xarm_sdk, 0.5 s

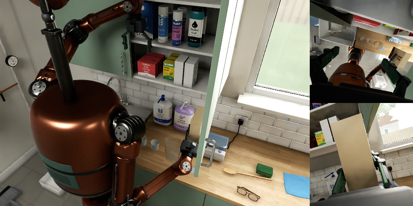R 438 -437 368, 95 1 30, 1 -100 0, 59. L 510 -18 724, 0 0 -100, 0 -100 0, 138. Camera -554 -630 1261, 73 34 -60, 42 -91 0
right.set_servo_cartesian([438.2, -436.9, 368.5, -0.2, -72.4, -179.4])
right.set_gripper_position(364)
left.set_servo_cartesian([510.1, -17.7, 723.6, -180.0, 0.0, 0.0])
left.set_gripper_position(850)

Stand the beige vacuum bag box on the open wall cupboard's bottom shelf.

right.set_servo_cartesian([472.9, -421.7, 502.8, 0.6, -71.7, -180.6])
right.set_gripper_position(354)
left.set_servo_cartesian([510.0, -17.8, 723.7, -180.0, 0.0, 0.0])
